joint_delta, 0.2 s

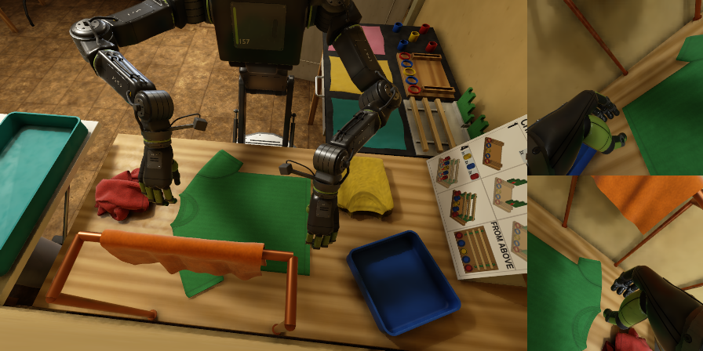R joints 95 38 -95 89 64 -66 58, 607 -171 202, -1 0 -100, 100 0 -1, 37, tips 15 22 124, 21 73 126, 4 74 125, -12 74 122, -27 75 109. L joints 65 31 -61 74 43 -69 38, 653 198 116, 0 0 -100, -100 0 0, 36, tips 16 -22 124, 21 -73 125, 4 -74 125, -12 -74 122, -27 -76 109. Torso joints 428. Base. Camera 907 92 812, -51 -5 -86, -10 100 0

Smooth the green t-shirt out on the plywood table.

R452482483434473565484498t500499500i500499500m500499500r500499500l500500500 L494491485474496528501495t500495499i500504499m500503499r500501500l500501500 T502
